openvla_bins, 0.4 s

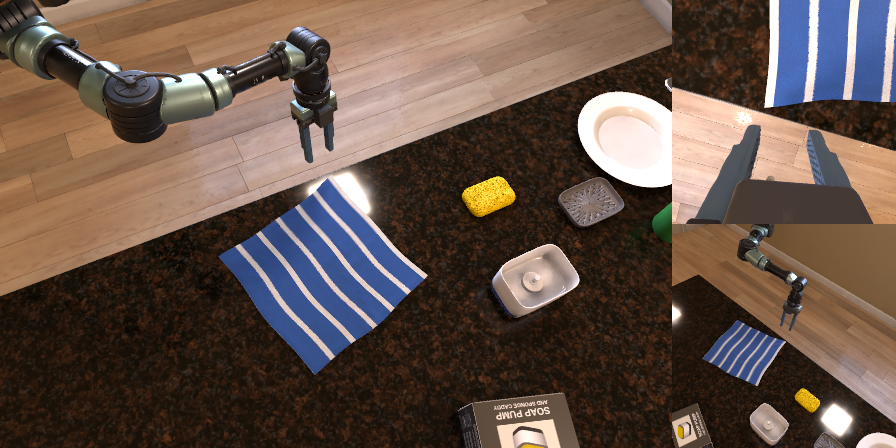R -35 -150 1121, 5 60 80, -80 51 -33, 40. Camera 1941, 7 -44 -89

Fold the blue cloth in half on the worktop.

147 158 160 125 133 135 129
